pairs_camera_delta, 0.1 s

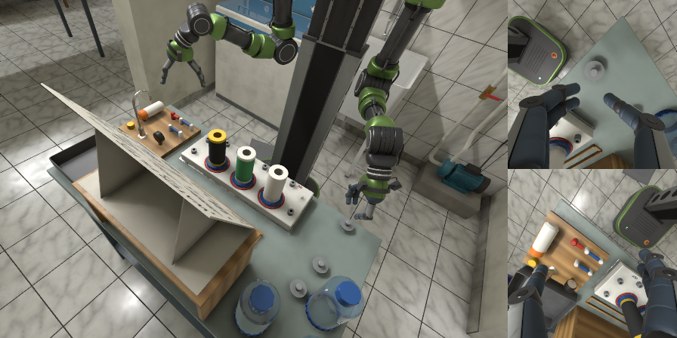R -270 -336 965, -12 64 76, 99 -2 17, 126, tips 0 -75 145, 12 74 146, -12 74 146. L 314 122 780, -13 64 76, 7 77 -63, 33, tips 0 25 144, 12 -26 146, -12 -25 146. Base. Camera 750, 12 -64 -76

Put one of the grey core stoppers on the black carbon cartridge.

R: position x=+0 y=+0 z=+0 thumb thumb_x=+0 thumb_y=+0 thumb_z=+0 index index_x=+0 index_y=+0 index_z=+0 middle middle_x=+0 middle_y=+0 middle_z=+0 | L: position x=+12 y=+27 z=+27 rotation rx=-0.3 ry=+0.1 rz=-0.3 grip=+2 thumb thumb_x=+0 thumb_y=+2 thumb_z=+1 index index_x=+0 index_y=-1 index_z=+1 middle middle_x=+0 middle_y=-1 middle_z=+1 | base forward=+0 left=+0 turn_left=+0.0
